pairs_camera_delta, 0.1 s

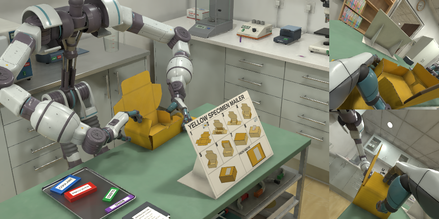R -143 85 2002, 49 32 81, 38 -91 13, 69, tips 22 13 153, 30 103 155, 6 103 154. L 20 62 2213, -58 66 -48, -77 -25 59, 119, tips 20 29 142, 30 -146 142, 6 -146 143. Base. Camera 1905, -2 -91 -42

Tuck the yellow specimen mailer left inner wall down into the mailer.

R: position x=+11 y=-3 z=+14 rotation rx=-0.4 ry=-0.1 rz=+0.3 grip=+1 thumb thumb_x=+0 thumb_y=-1 thumb_z=+0 index index_x=+0 index_y=+1 index_z=+0 middle middle_x=+0 middle_y=+0 middle_z=+0 | L: position x=+0 y=+0 z=+0 rotation rx=+0.1 ry=+0.0 rz=+0.1 thumb thumb_x=+1 thumb_y=+0 thumb_z=+0 index index_x=+0 index_y=+1 index_z=+0 middle middle_x=+0 middle_y=-1 middle_z=+0 | base forward=+0 left=+0 turn_left=+0.0
